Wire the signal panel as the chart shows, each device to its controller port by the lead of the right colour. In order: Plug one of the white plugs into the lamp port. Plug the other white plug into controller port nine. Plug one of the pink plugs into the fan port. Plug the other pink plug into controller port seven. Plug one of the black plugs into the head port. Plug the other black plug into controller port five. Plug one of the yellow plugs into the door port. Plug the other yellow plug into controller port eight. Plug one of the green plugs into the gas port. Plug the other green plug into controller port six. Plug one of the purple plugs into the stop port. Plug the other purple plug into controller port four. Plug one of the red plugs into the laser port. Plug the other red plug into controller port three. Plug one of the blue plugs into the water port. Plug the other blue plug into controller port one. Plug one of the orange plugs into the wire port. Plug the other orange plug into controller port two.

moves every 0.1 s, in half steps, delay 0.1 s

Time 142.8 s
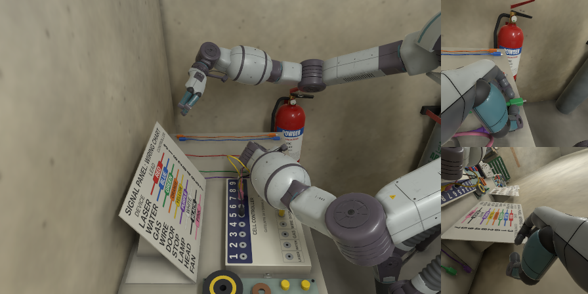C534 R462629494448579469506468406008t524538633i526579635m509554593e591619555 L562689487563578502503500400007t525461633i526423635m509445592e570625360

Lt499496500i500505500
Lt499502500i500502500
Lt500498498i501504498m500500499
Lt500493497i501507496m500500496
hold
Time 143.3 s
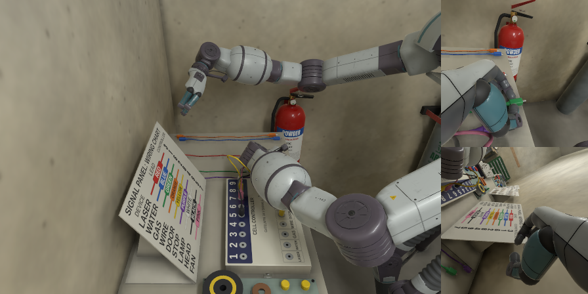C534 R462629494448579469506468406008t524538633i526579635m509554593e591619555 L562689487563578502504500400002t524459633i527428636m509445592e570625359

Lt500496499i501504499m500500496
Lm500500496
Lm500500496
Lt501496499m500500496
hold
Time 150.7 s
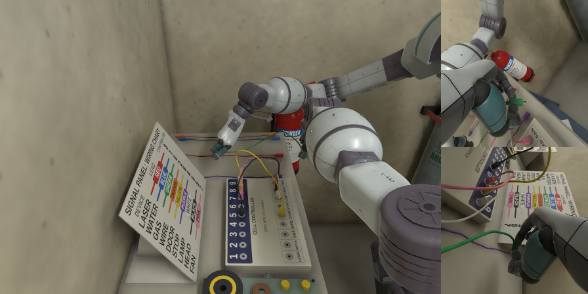C534 R492664483456587520458500409000t523543633i528572635m509556579e612641559 L564650461471595510465500406000t523457633i528429636m509444579e573586318

R496470479486520473500t501510495i501489494 L488494451504500509500
R498468476482518471500t501508496i502491495 L492496451504500509500
R498468473481514470500 L495498450504502509500
R497470470481512470500t501508497 L495498450504504509500
R496472467481512470500 L495498450502504508500e539488451
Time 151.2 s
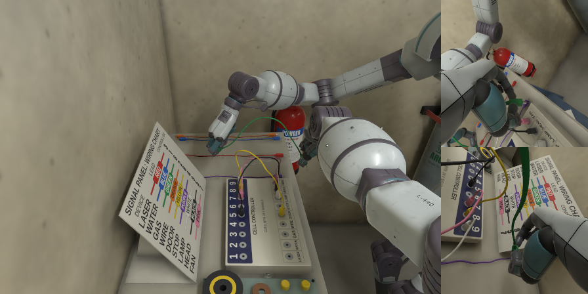C534 R493656476482598512444500417000t523543633i527572636m509556579e602638550 L561649448463592514464500407000t523457633i528429636m509444579e583585304

R497474463479512469500 L495498450502504508500e539486454
R496478460478512471500 L495498450504506509500e542488453
R497484459477512472500 L495500450504508509500e545490452
R499490455477514472500 L496500449504508509500
R498492452476516474500 L496496449504508509500
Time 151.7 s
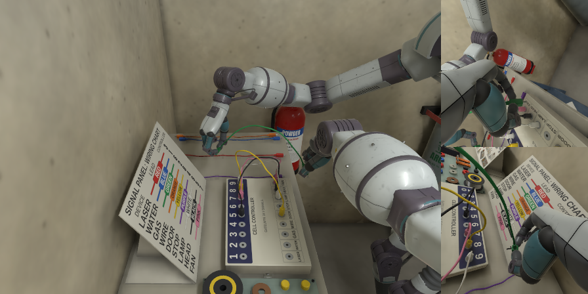C534 R493651465509599493435500424000t522543633i527572636m509556579e594638541 L560648435457588519459500409000t523457633i528429636m509444579e594582292

R499500443478518475500 L498500450503510507500
R500502434478520478500 L498500450503510507500
R500502426477522479500 L496500449505512508500
R506506420476522481500t501509496i502490494 L497500447504512509500
R515512413475520483500t501511495i502488493 L497500440504514509500
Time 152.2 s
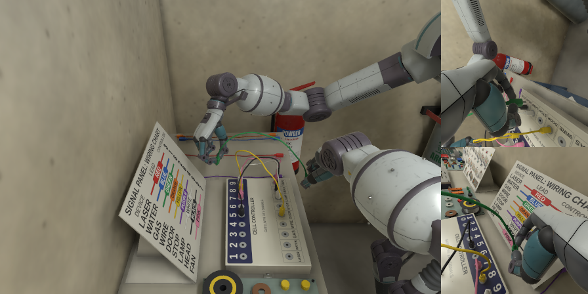C534 R494650448526592470423501436000t522543633i527572636m509556579e592643529 L559647422452584527451500413000t523457633i528429636m509444579e608581281

R528522419478516487500t501512494i502486492 L499498436505516508500
R548546435482510491500t501514493i503485491 L498500441505516508500t501490496i501510495e558492465
R565566457488506497500t502515493i504484490 L497500447505514508500t502488495i502512493
R573580483t501514493i502485491 L497500447505514508500t502486494i502514492
R565572497t501512494i497489494 L499500451505514508500t503485493i503516491
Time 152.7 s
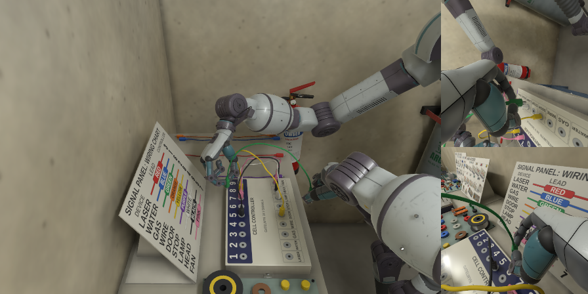C534 R503659431530583454417499444000t522543633i532571635m509556579e600654523 L558647409450579536441500420000t523457633i527428636m509444579e620580274

R537542501498500499500t505512495 L501500471t503483491i504518489
Rt506514494i503487493 L499502490500504500500t503482491
R498504499t505512495i502488494m500500499 Lt502484492i502516490m500500499
Rt504509497i501491496 Lt503488495i503513493
Lt502492497i502509495
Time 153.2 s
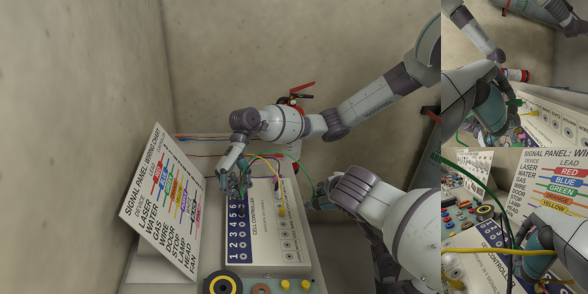C534 R512668430530583453417499445000t521543633i528571636m509556578e609661526 L558647402451577542435500424000t522457633i527429636m509444579e627581271

hold
R502498501i501491495m500500501 L502498501
L502498501
hold
hold
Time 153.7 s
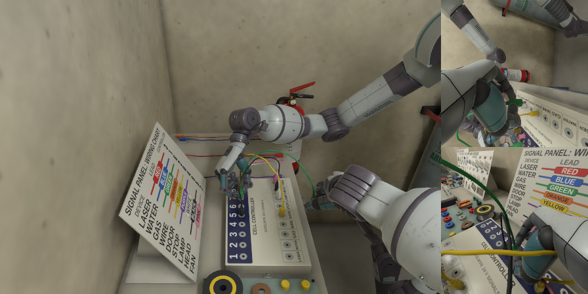C534 R512668430530583453417499445000t522543633i527571636m509556579e609661526 L559647403451577541435500424000t523457633i527429636m509444578e627581271

hold
R501512498497500498500
R502524497493500496500
R502526497t503511496i502490495
R501518498t503510496i502491495
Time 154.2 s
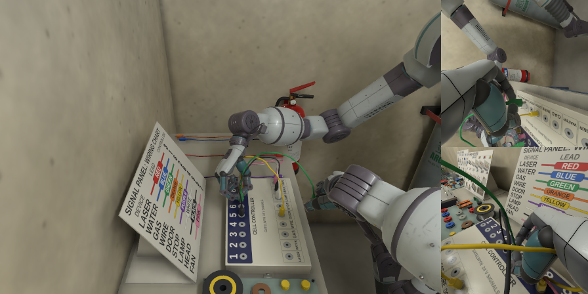C534 R512671430532581450417499445001t522543633i527571636m509556579e610662525 L559647403451577541435500424000t523457633i527429636m509444578e626581271

R501512498
R501512498
R502508497
R502506497
R502504497
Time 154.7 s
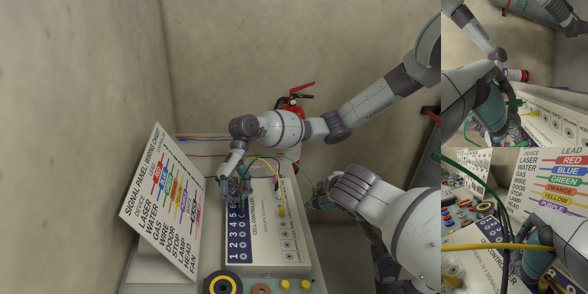C534 R513674430532581450417499445000t522543633i527571636m509556579e612663524 L559647403451577541435500424000t523457633i527429636m509444578e626581271

R501504498t504512495i502489494
R500506500t504514494i502487493
Rt504515493i502486492
Rt504517492i503484491
R500504500t505519491i504483490
